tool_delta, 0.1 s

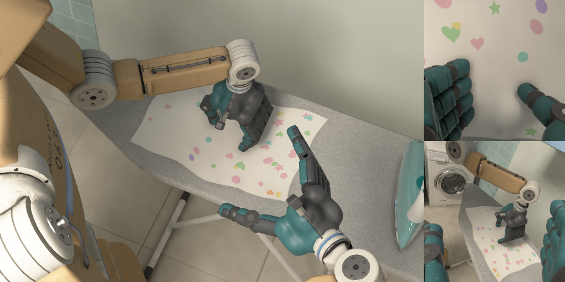R 157 1035 533, -48 34 81, 74 -34 58, 156, tips 0 -96 181, 43 93 184, 14 93 184, -14 93 184, -43 93 184. L 120 1334 844, 1 100 0, -92 0 39, 70, tips 0 50 180, 43 -46 183, 14 -46 183, -14 -46 183, -43 -46 183. Camera 2240, 4 86 51, 100 -5 0

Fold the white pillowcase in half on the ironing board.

R500500500500500500500t500500500i500500500m500500500r500500500l500500500 L500502506502500500497t500497500i500502500m500502500r500502500l500502500
